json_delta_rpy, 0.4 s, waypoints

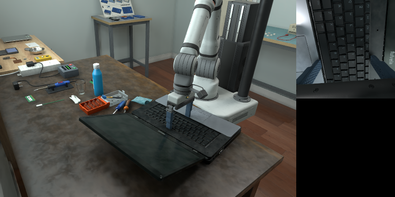R 420 200 44, 3 1 -100, 98 20 3, 110. Base. Camera 945 730 546, -50 -71 -49, -82 57 2

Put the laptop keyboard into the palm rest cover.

{"arm": {"position": {"x": -2.0, "y": 0.4, "z": -0.5}, "rotation": {"roll": -0.2, "pitch": 0.7, "yaw": 0.0}}, "base": {"forward": 0.1, "left": 0.0, "turn_left": 0.0}}
